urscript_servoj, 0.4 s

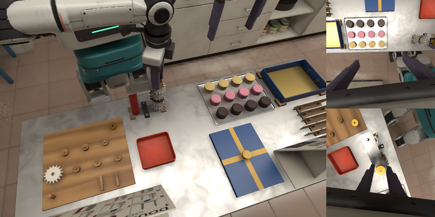R joints 124 -4 -97 83 -55 86 31, 355 98 1054, 0 0 -100, -79 61 0, 35. L joints -10 127 39 99 132 -106 32, 350 343 1181, 0 0 -100, 0 -100 0, 128. Torso joints 330. Base. Camera 741 -61 1573, -46 22 -86, 40 92 2
servoj([2.1646, -0.0744, -1.6957, 1.4510, -0.9603, 1.4949, 0.5451]) # right
rq_move(185) # right
servoj([-0.1736, 2.2213, 0.6888, 1.7280, 2.3060, -1.8414, 0.5511]) # left
rq_move(0) # left
set_torso([0.330])
set_base([0.000, 0.000, 0.0000])

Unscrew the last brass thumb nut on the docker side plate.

servoj([2.3071, -0.1065, -1.8475, 1.4516, -0.7907, 1.3842, 1.3882]) # right
servoj([-0.1734, 2.2199, 0.6883, 1.7296, 2.3051, -1.8405, 0.5514]) # left
set_base([0.000, 0.000, -0.0001])
